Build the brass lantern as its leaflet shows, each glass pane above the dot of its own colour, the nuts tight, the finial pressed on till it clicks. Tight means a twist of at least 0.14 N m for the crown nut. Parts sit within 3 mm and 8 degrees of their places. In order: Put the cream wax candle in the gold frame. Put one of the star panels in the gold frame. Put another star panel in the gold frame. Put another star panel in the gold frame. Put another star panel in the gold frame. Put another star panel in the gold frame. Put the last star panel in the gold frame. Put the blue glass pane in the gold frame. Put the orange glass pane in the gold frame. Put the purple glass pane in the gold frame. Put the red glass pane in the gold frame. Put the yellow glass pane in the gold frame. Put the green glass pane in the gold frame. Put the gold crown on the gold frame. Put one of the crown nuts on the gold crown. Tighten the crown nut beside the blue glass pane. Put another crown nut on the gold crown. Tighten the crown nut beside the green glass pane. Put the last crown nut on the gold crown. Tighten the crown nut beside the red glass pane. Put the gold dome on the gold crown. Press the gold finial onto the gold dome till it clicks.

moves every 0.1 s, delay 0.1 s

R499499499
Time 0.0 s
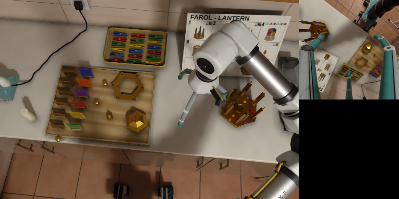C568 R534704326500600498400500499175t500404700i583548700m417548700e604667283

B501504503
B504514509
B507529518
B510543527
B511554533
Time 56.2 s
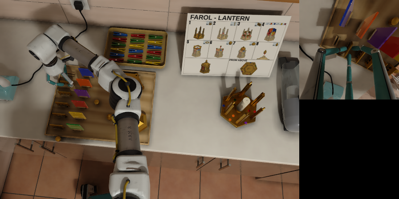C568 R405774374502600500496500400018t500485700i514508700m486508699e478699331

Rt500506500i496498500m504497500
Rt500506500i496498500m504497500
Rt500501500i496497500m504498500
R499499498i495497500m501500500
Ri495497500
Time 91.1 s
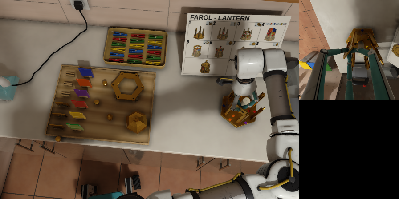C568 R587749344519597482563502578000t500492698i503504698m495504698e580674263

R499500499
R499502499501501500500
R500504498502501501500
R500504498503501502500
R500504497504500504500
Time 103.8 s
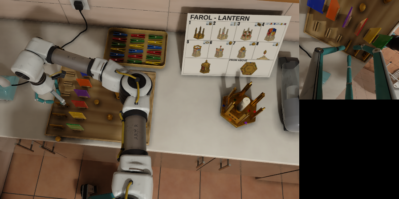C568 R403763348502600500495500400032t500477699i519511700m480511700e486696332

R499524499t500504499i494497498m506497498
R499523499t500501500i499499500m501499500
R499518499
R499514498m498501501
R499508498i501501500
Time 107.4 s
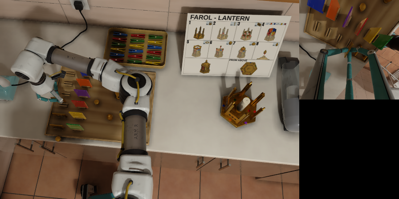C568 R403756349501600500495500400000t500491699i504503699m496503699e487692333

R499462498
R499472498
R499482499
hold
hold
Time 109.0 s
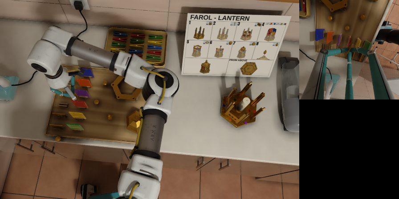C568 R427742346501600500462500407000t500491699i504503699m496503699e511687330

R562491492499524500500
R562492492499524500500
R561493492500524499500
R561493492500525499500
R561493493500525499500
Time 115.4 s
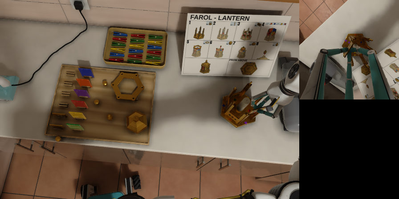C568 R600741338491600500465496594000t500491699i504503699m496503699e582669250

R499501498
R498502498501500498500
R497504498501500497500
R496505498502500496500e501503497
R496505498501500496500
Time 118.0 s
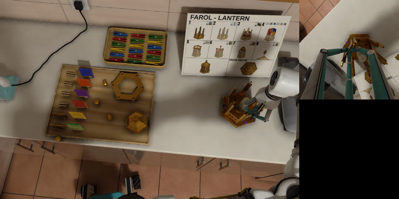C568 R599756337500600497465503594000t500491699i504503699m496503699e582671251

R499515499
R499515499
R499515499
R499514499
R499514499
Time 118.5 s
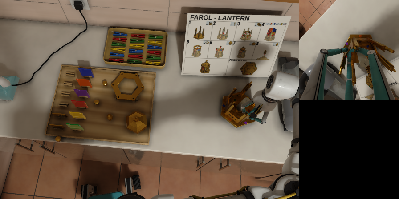C568 R599764338500600497465503594000t500491699i504503699m496503699e582672253

R499513498
R499512499
R499510499
R499509499
R498507499
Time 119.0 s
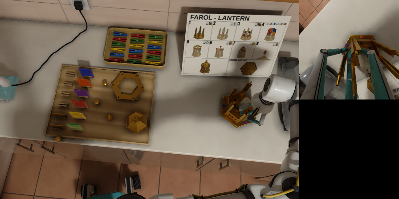C568 R599769338500600497465503594000t500491699i504503699m496503699e582673254

R498505499
R498503499
R499501499
R499501499
hold
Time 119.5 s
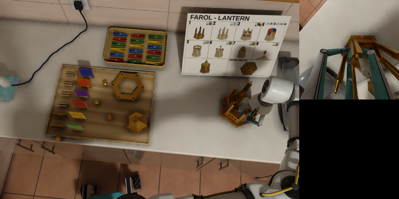C568 R599771338500600497465503594000t500491699i504503699m496503699e582673254

hold
Rt500507498i492495497m508495497
Rt500499500i500500501m500500501
Ri501500500m499500500
Rt500499500i501500500m499500500
Rt500499500i501501499m499501499
Rt500498499i502501499m498501499
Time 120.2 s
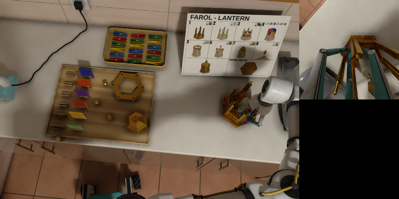C568 R599772338500600497465503594005t500489699i506504699m494504699e582673255

hold
Rt500499500
Rt500495501i506503501m493503501
R498497499t500497501
hold
Ri502501500m498501500
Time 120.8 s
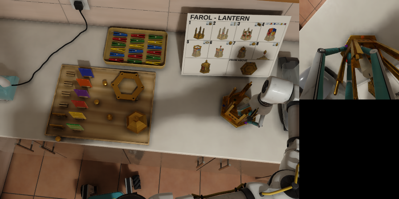C568 R599772338500600497465503594018t500484700i513508699m487507699e582673255

hold
hold
R499494498
R499488498
R499478499
R498468499
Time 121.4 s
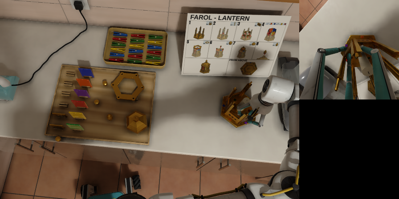C568 R599769338500600497465503594019t500484700i514508699m486508699e582672254

R499459499t500499500i501500500m499500500
R499452498
R499448499
R498447499499500500500
R498449499
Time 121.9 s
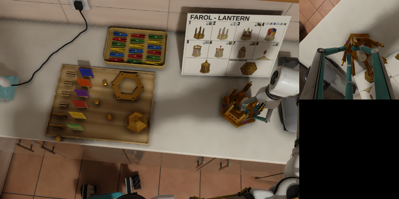C568 R599750338500600497465502594021t500483700i515508699m485508699e582670251

R498453499
R499461498
R499470498
R499480498
hold
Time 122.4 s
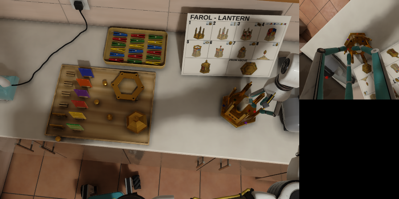C568 R599735338500600497465503594021t500483700i515508699m485508699e582669251

hold
hold
hold
R492498499500498500500i501501500m499501500e501505502
R484497499500495500500
R471496500501490500500
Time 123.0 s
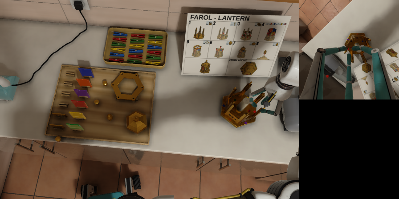C568 R597734337500600497463503593022t500483700i515509699m485509699e582670250

R461495500501486500500t500499500
R450495500501481501500
R442494500501478501500t500498500i501500500m499501500
R437495501501476502500
R434494501501475502500i501501500
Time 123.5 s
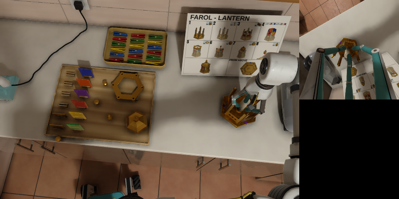C568 R578733337500600498440502580025t500481700i516509699m484510699e582669248

R434495501501475502500
R433496501501475501500
R434499501500475501500
R433500501500475501500t500499500i501500500m499500500
R434502501500475501500
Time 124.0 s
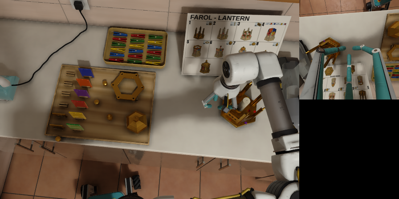C568 R551732336500600499415500553026t500481700i517510699m483510700e582670253

R433502501500475501500
R433502501500475500500
R433502501500475500500t500499500m499501500
R433502500500474500500
R434502500500475501500e489511539
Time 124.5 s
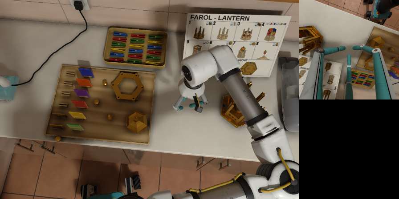C568 R524734334500600499402501519028t500479700i517510699m482510700e579675267

R434502500500475501500e486510541
R434503500500475500500i501501500e482509544
R434503501500475500500
R434503501500475500500
R434502501500475501500
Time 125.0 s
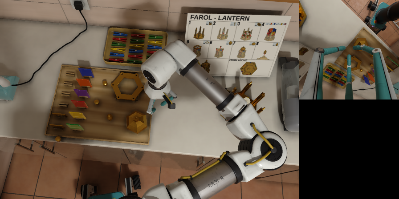C568 R500735334501600499401501486029t500479700i518511700m482511700e572678282

R434502500500475500500t500499500i501500500m499500500
R433503500500474500500
R432503500500474500500
R432503500500475500500
R433503500500475500500t500499500m499501500
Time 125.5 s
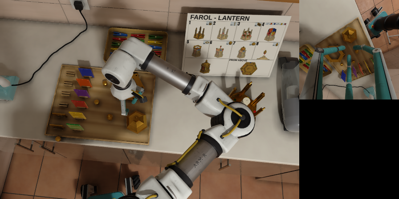C568 R471737333501600499415501448031t500478700i519511700m481511700e552684308

R434503500500475501500e453505538
R434502501500475501500
R434502501500475501500i500501500
R433503501500475500500i501501500
R433503501500475500500e446491528
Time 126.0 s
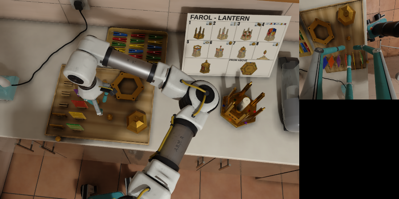C568 R448738334501600499436500423033t500477700i519511700m480512700e534686321

R433504501501475500500e446488525
R434510501501475501500e445492521
R434518500501475501500e445504516
R435525501500475501500e445510512
R437527501500476501500
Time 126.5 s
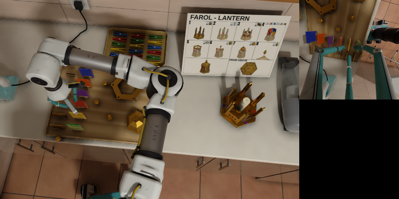C568 R419744335502600499471500404033t500477700i520512700m480512700e503684332

R445529500500479501500
R454526499501482501500
R469523499501488501500
R482519499501493501500
R493512499
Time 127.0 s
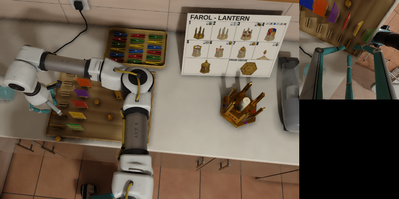C568 R403754335502600499494499400033t500477700i520512700m480512700e488688333

hold
hold
hold
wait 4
R500500498
hold
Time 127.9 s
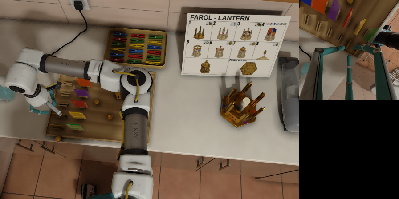C568 R402757336501600500495500400033t500477700i520512700m480512700e487690333

hold
R499499499
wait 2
R499503499
R499509499
R499517499
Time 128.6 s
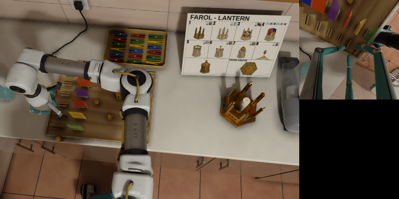C568 R402758336501600500495500400033t500477700i520512700m480512700e487691333

R499523499t500502500i499499500m502499500
R499525499t500501500m501499500
R499525499t500502500i498499500m502499500
R499524498
R499523498
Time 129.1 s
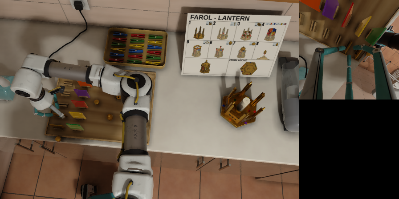C568 R402767336501600499495500400030t500479700i519511700m482511700e487695332

R499519499
R499514499
R499508499
hold
hold
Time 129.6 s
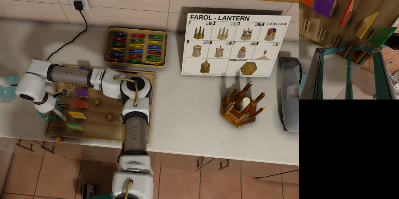C568 R402774336501600500495500400029t500479700i518511700m482510700e487699331

Rt500503500i497498500m503498500
Rt500506500i496497500m505497500
Ri496497500
Rt500506500i495497500m505497500
Rt500506500i495498500m505497500
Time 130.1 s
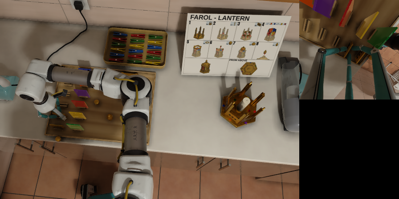C568 R402774336501600500495500400016t500486700i513507700m487507700e487699331

Rt500506500i495498500m505497500
Rt500506500i495497500m505497500
Rt500501500i496497500m505497500
Ri499499500m505497500
Rt500503499i498498499m502498499
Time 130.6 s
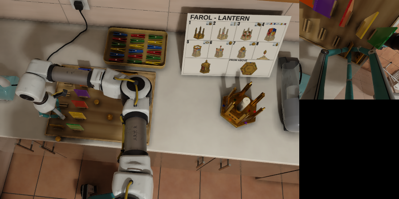C568 R402774336501600500495500400005t500490700i507505700m494504700e487699331

Rt500509497i492495497m507495496
Rt500514495i486491494m513491493
Rt500517494i483489492m517489492
Rt500516494i485490492m516489492
hold
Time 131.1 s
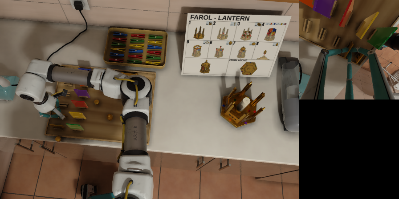C568 R402774336501600500495500400000t500492700i505504699m496504699e487699331

hold
R499494498i486490493
R500489499
R499483499
R499479499
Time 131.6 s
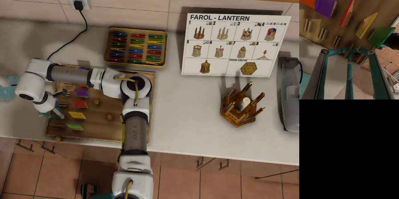C568 R402772336501600500495500400000t500492700i505504699m496504699e487698331

R499474499
R500468499m514489493
R500460499
R499454499
R499454499
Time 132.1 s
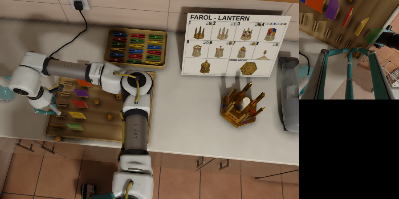C568 R402760336501600500495500400000t500492700i504504699m496504699e488693333

R498458499
R499468499
R499476498
hold
R499493498
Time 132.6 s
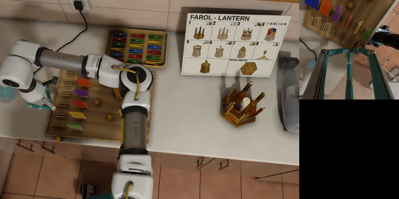C568 R402745336501600500495500400000t500492700i504504699m496504699e487684334

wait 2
R499499499
Ri486489493m514488493
R502499499
R509498499500502500500
R520497499500505500500
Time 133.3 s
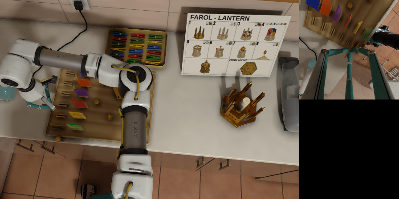C568 R403745336501600500495500400000t500492700i504504699m496504699e488684334

R532496498500508500500
R545495498500510500500
R556494499500512499500
R564493500500514499500i485490493m516490492
R567493500500515499500
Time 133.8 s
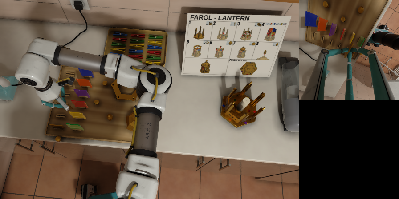C568 R418743336501600500482500402000t500492700i504504699m496504699e501684333

R568493499500516500500
R568492498500516500500
R569492498500516499500
R569492499499516499500
R569492500499516499500
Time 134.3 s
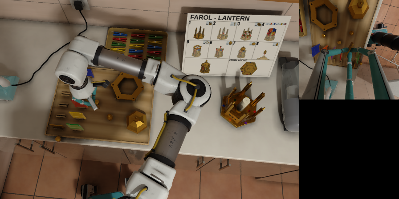C568 R450740336501600500458500409000t500492699i504504699m496504699e534683322

R568492501499516499500
R567492500500515499500
R567492500500515499500
R567492500500516499500
R568493499500516500500
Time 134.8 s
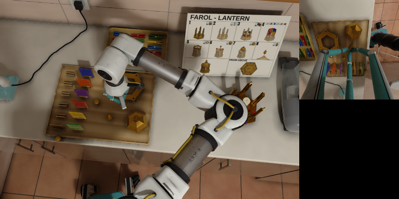C568 R478738337501600499439500421000t500492699i504504699m496504699e556681305

R568492499500516500500
R569492499500516499500m515489492
R569491500500516499500
R568492500500515499500
R568492500500515499500
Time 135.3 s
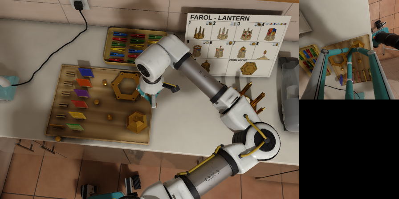C568 R503735338501600499424500436000t500492699i504504699m496504699e569678288

R568492499500515499500
R568491500500516499500
R567492500500516499500
R567492500500516499500
R568492500500516499500
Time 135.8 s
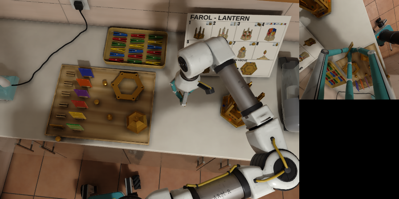C568 R531732339501600498411500454000t500492699i504504699m496504699e578674270

R569492500501516499500
R569492500501516499500
R569492500500516500500
R569493500500516500500
R568494500499515500500
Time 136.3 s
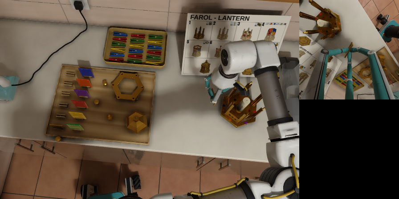C568 R562729341500600498402499478000t500492699i504504699m496504699e581671258

R569497499499515499500
R569498499498515499500
R569499499498516500500
R567499500498516500500
R563500499498515500500
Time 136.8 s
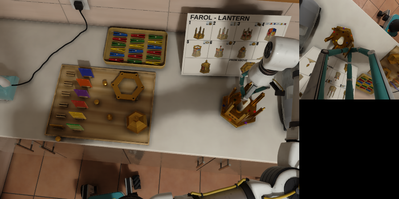C568 R588729343498600496400498498000t500492699i504504699m496504699e581671259

R556502499498513499500
R546504499498510499500
R531510500499507499500
R517517500
R506520499500502498500
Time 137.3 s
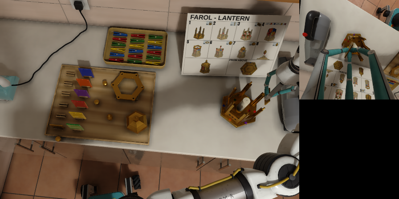C568 R609732344496600493401498515000t500492699i504504699m496504699e578674268

R501520498
R499514499
hold
hold
R498499498
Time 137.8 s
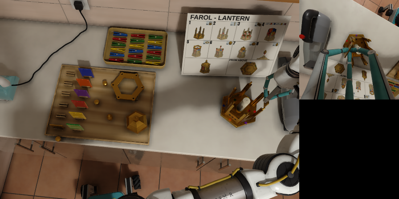C568 R610738344498600493401499516000t500492699i504504699m496504699e578674268

hold
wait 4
R497497498
hold
hold
hold
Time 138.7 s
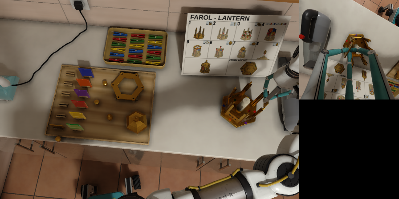C568 R610738344498600493401499516000t500492699i504504699m496504699e579674267

hold
R499500499501501500500
R498501499501502499500
R498502499
R499501499
R499501499
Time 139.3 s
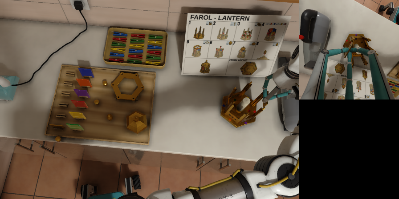C568 R610739344499600494401500517000t500492699i504504699m496504699e579674266

R499501499
R498502499
R498501498
R498501498
R499500498
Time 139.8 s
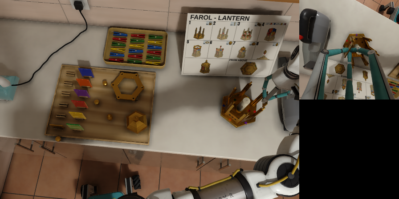C568 R610741344499600494402500517000t500492699i504504699m496504699e579674266

R499500499
hold
R499499500
R499499500
R499500499501500500500
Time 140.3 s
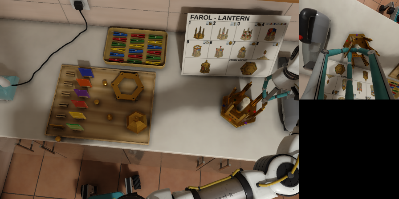C568 R610741344499600494402500517000t500492699i504504699m496504699e579675267

R498501499
R498503497502500499500
R498504497503500499500
R498505496504500499500
R498505496505500499500
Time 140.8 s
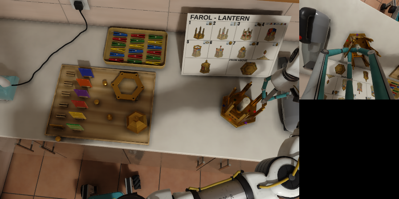C568 R610743344499600496402500517000t500492699i504504699m496504699e579674265

R498505496
R498505497503500500500
R498504498502500500500
hold
R498500498
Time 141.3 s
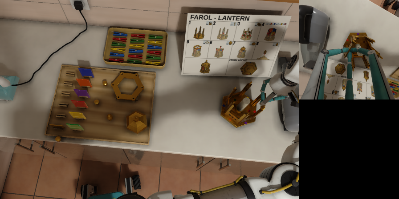C568 R610746344500600501402500517000t500492699i504504699m496504699e581673260

hold
hold
hold
R499501499
R499503499501500500500
R498506499
